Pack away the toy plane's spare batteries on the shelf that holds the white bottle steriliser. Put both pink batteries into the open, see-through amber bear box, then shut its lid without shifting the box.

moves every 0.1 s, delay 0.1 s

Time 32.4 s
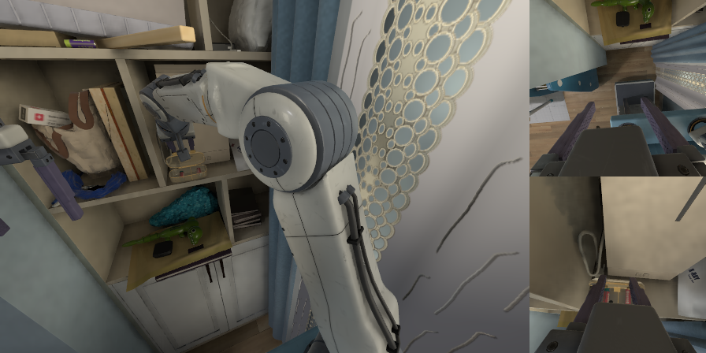C531 R436557388473568568593501536040e507514295 L412554305500600500593500537080e444507241

R503503493
R503503493
R502504494
R502505494
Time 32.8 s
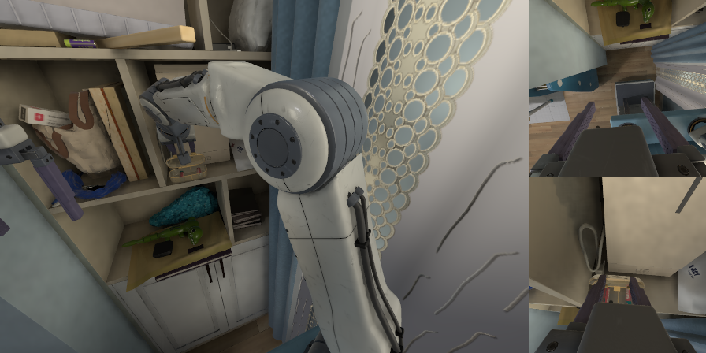C531 R437558386473568568593501536040e508513294 L412554305500600500593500537080e444507241

R502505494
R502504495
hold
hold
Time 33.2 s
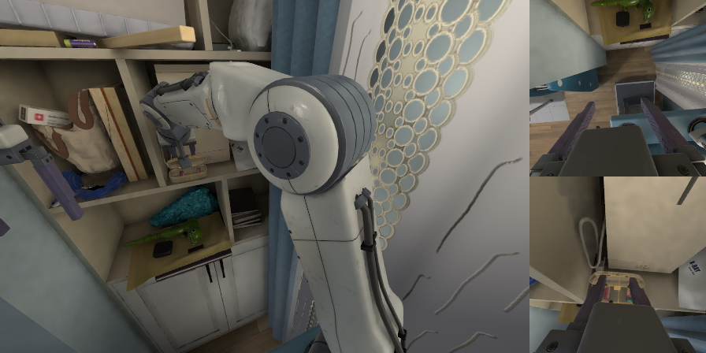C531 R437560385473568568593501536040e509513292 L412554305500600500593500537080e444507241

hold
hold
R500501499
R501502497
R501504495
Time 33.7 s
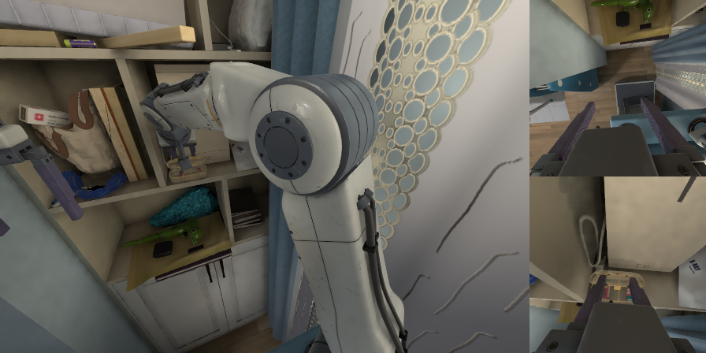C531 R437560384473568568593501536040e510512292 L412554305500600500593500537080e444507241

R502505494
R502505494
R503505495
R503506495
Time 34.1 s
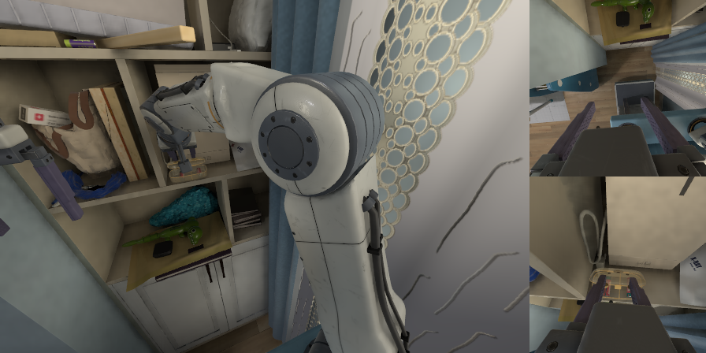C531 R438561383473568568593501536040e510512291 L412554305500600500593500537080e444507241

R502506496
R502506496
R502506496
R502506496
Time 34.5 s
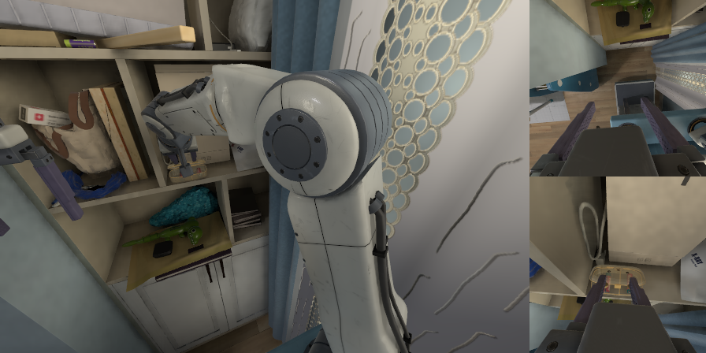C531 R438563381473568568593501536040e511512290 L412554305500600500593500537080e444507241

R502507496
R502507496
R502507496
R502507496
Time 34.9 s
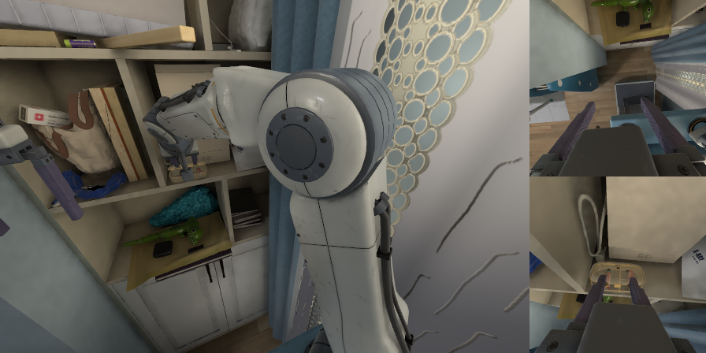C531 R439565380473568568593501536040e512511290 L412554305500600500593500537080e444507241

R501507496
R501507496
R501507497
hold
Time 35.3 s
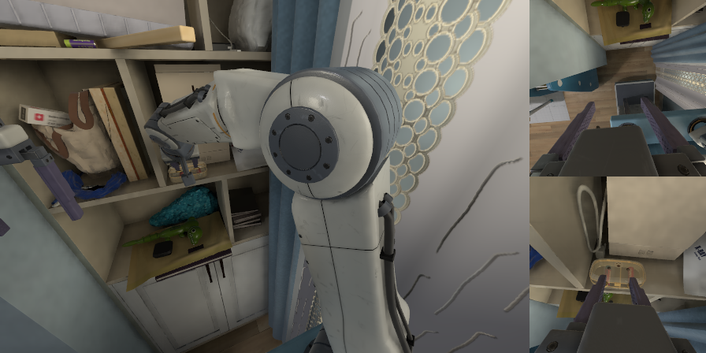C531 R439567379473568568593501536040e512511289 L412554305500600500593500537080e444507241

R500500499
R500496499
R500494500
R499493502
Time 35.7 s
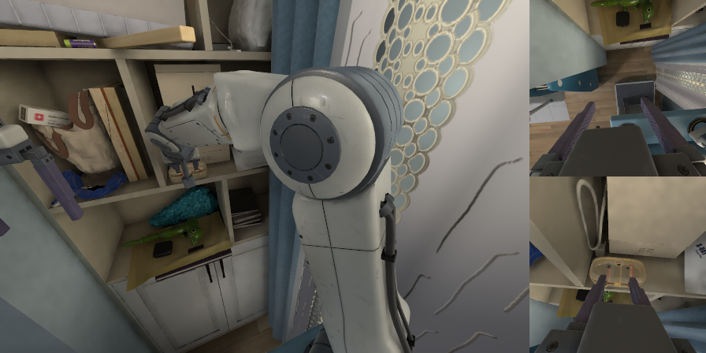C531 R440568378473568568593501536040e512511289 L412554305500600500593500537080e444507241

R499494504
R498496506
R498498507
R497498508
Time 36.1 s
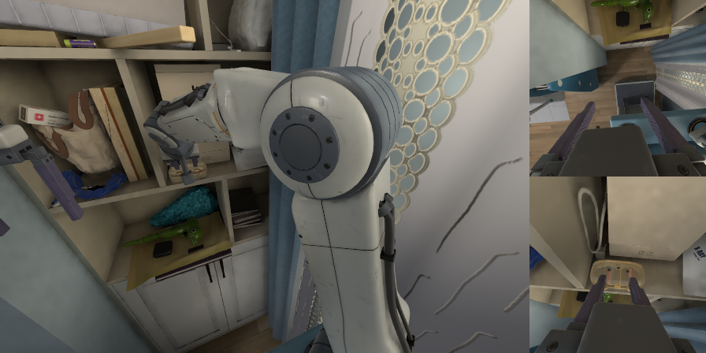C531 R439566379473568568593501536040e512511289 L412554305500600500593500537080e444507241

R497500508
R497501507
R497503506
R497503505
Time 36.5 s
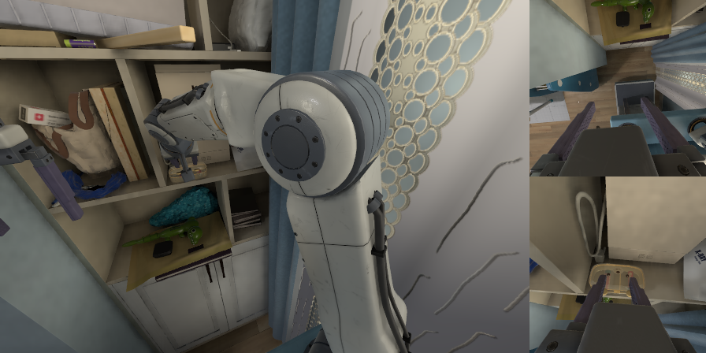C531 R438566382473568568593501536040e511512291 L412554305500600500593500537080e444507241

R498504504
R499504502
hold
hold
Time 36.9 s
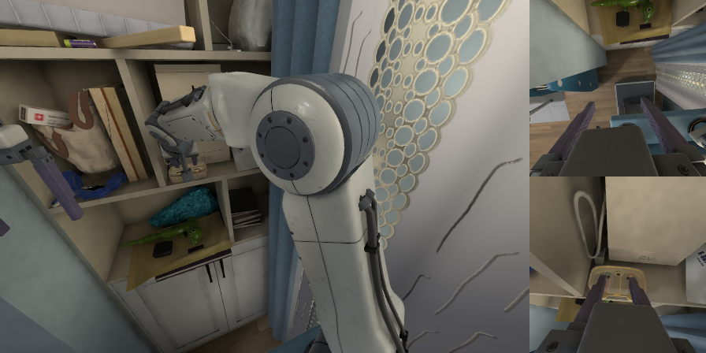C531 R438567383473568568593501536040e510512292 L412554305500600500593500537080e444507241

hold
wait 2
R500501500
R501503499
R501504499
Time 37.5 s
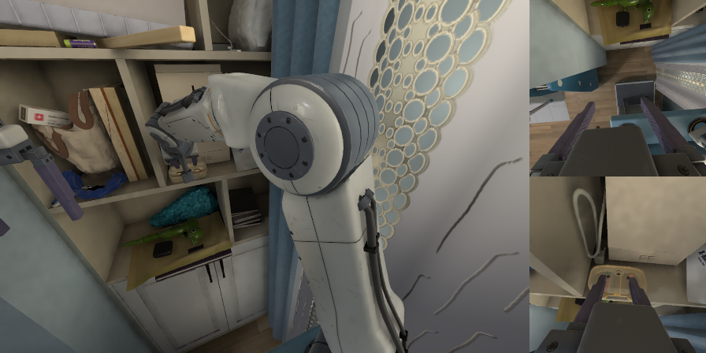C531 R438568383473568568593501536040e510512292 L412554305500600500593500537080e444507241

R500504498
R500504498
hold
R500503499
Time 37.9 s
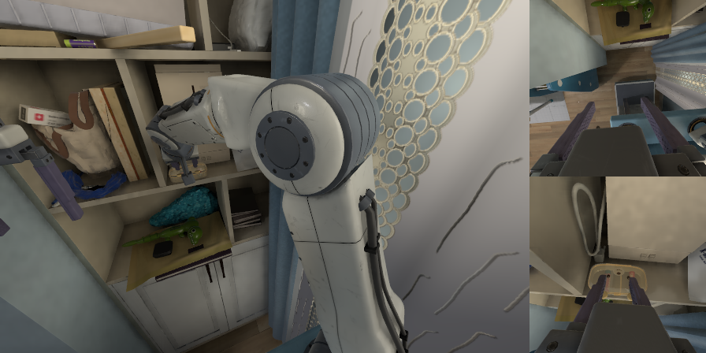C531 R438569383473568568593501536040e510512292 L412554305500600500593500537080e444507241

R500503499
hold
R500503500
R500502500
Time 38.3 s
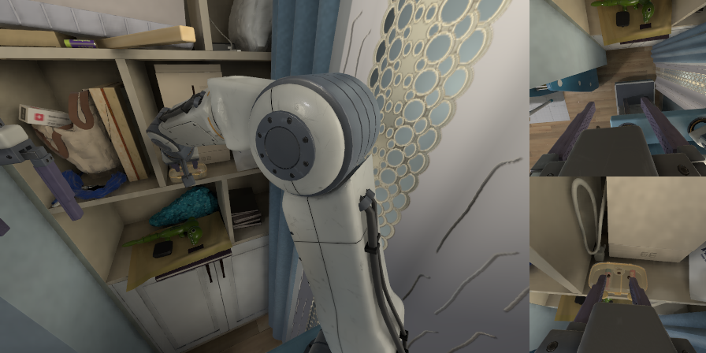C531 R438570382473568568593501536040e510512292 L412554305500600500593500537080e444507241

hold
R501502500
hold
hold
R500503500
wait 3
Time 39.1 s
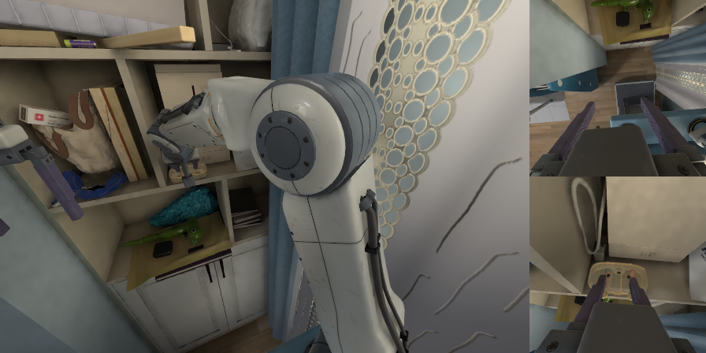C531 R438570382473568568593501536040e510512292 L412554305500600500593500537080e444507241

R500501500
R501498500
R502493498
R504487496
R505483493
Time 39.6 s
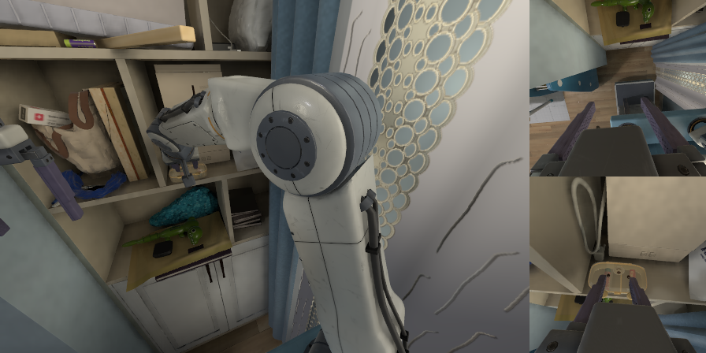C531 R438569382473568568593501536040e510512291 L412554305500600500593500537080e444507241

R507484490
R507488490
R507492491
R504495494
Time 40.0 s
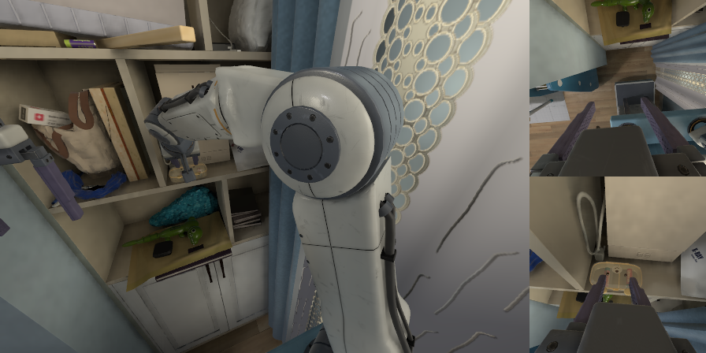C531 R440565379473568568593501536040e512511289 L412554305500600500593500537080e444507241

hold
hold
hold
R502500496499500500540
R506500493
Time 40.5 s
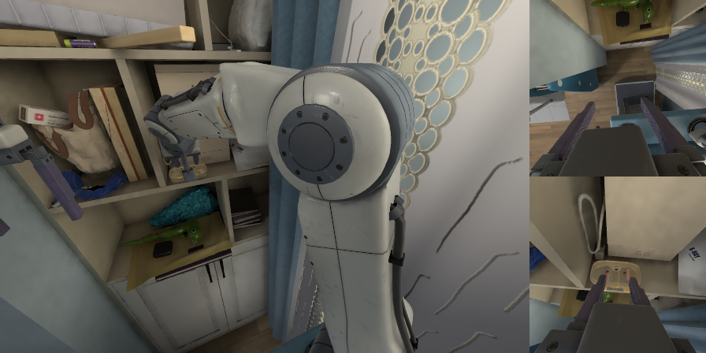C531 R441564378473568568593501536040e514510288 L412554305500600500593500537080e444507241

R512500487497500499500
R519500482496500498500
R528500478495500498500
R535501475494500497500
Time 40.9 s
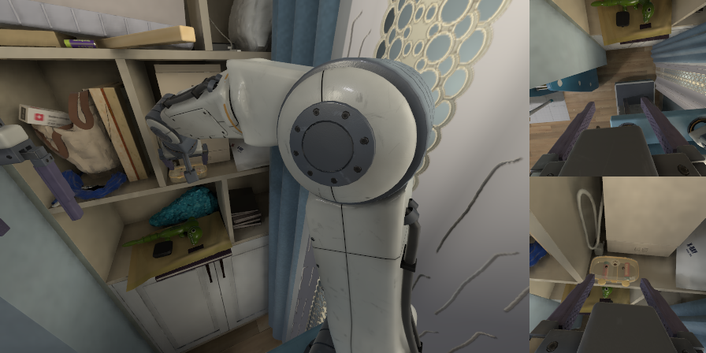C531 R443564375473570566593501536080e516510286 L412554305500600500593500537080e444507241

R541501475493500497500
R544501476492500497500
R545501477492500497500
R545502479492500497500
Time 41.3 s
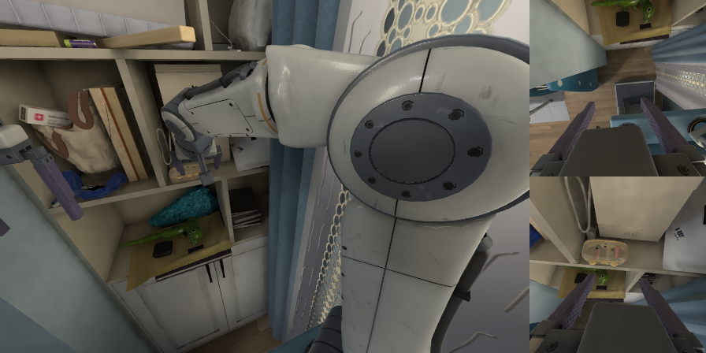C531 R455564368475575562593501536080e525508279 L412554305500600500593500537080e444507241

R542502481493500497500
R537502484494500497500
R529501488495500498500
R521500492
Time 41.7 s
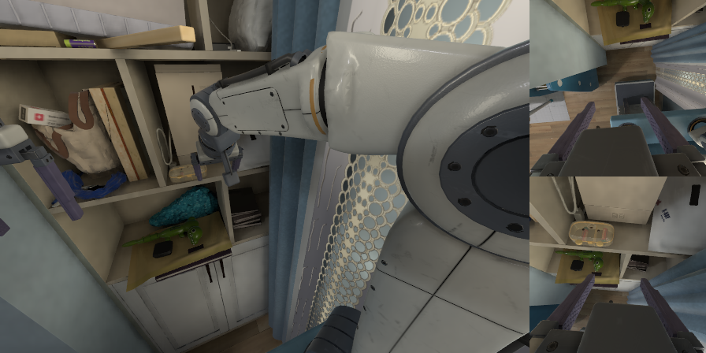C531 R468565361477580556593501537080e532507272 L412554305500600500593500537080e444507241

R513501495498500499500
hold
hold
hold
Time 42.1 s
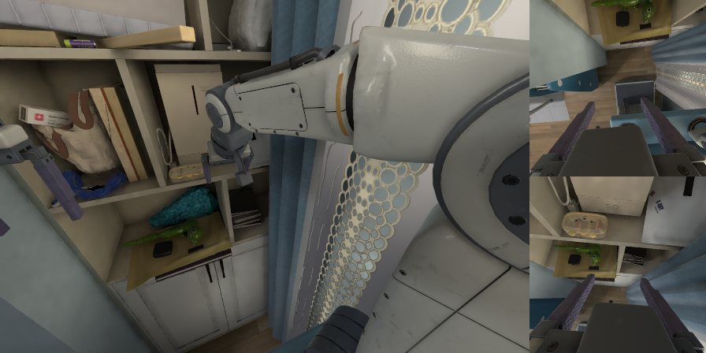C531 R473565359478581554593501537080e534508269 L412554305500600500593500537080e444507241

hold
hold
hold
hold
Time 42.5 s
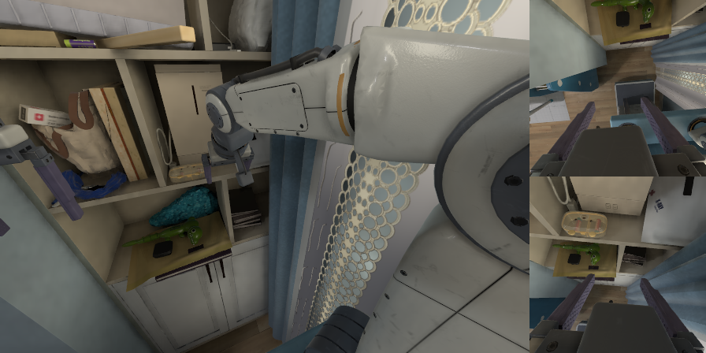C531 R474565359478582553593501537080e535508269 L412554305500600500593500537080e444507241

hold
hold
hold
hold
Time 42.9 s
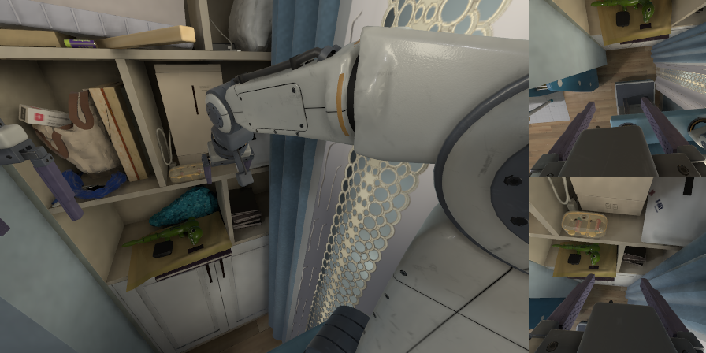C531 R474565359478582553593501537080e535508269 L412554305500600500593500537080e444507241

done
